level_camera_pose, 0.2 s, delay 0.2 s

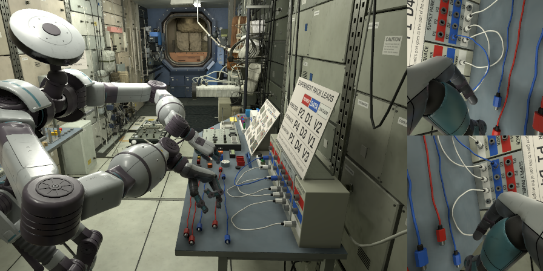R 23 552 863, 31 77 -56, 88 -1 48, 18, tips 21 31 153, 23 85 155, 9 54 93. L 40 551 1262, 37 78 51, -81 0 58, 18, tips 22 -31 153, 23 -85 155, 8 -54 93. Base. Camera 653, 0 32 95, 100 1 0
R506638466531577444588499548018t500500500i500500500m500500500 L510638565537578551419500558018t500500500i500500500m500500500 B500500500

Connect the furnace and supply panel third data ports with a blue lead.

R499642467512576437598500520017t500499500 L504642574519577561405499530018t500501500
